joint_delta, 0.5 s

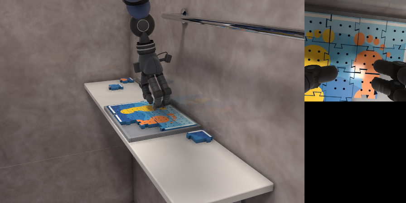R joints 112 34 -121 109 -68 3 -109, 768 -191 60, 14 -6 -99, 3 -100 7, 52, tips 0 -38 162, 15 37 164, -15 37 164. Torso joints 581. Base. Camera 393 -1073 403, 36 87 -33, 92 -38 0

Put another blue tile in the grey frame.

R473383538465494510595501t500500500i500500500m500500500 T499 B500500500
